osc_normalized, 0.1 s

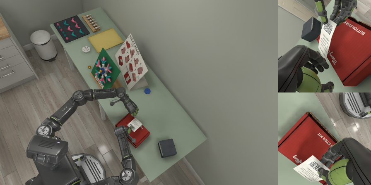R 552 -14 1006, 81 28 -51, -49 -16 -86, 5, tips 15 39 123, 21 59 125, 4 59 125, -12 58 121, -27 60 109. L 630 103 985, 20 1 -98, -6 100 0, 30, tips 15 -24 124, 21 -69 125, 4 -70 125, -12 -70 122, -28 -72 109. Base. Camera 224 -346 2444, 34 34 -88, 82 -57 10

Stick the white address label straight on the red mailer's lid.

[-0.007, 0.002, -0.020, -0.019, 0.036, -0.012, 0.79, 0.000, 0.000, 0.000, 0.007, 0.003, -0.003, 0.000, 0.000, 0.000, 0.000, 0.000, 0.000, 0.000, 0.000, 0.000, 0.000, 0.000, 0.000, 0.000, 0.000, 0.000, 0.38, 0.000, 0.000, 0.000, 0.000, 0.000, 0.000, 0.000, 0.000, 0.000, 0.000, 0.000, 0.000, 0.000, 0.000, 0.000, 0.000, 0.000, 0.000]
